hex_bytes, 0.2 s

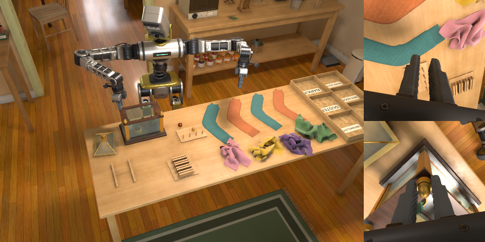R -345 1258 1424, 0 100 1, 17 -1 99, 20. L 386 1132 1494, -3 96 -29, -5 -29 -96, 14. Base. Camera 1449, 2 69 72, 100 -3 0

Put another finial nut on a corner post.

7FE7FE854800800800FFF800800800800800800E04800800800
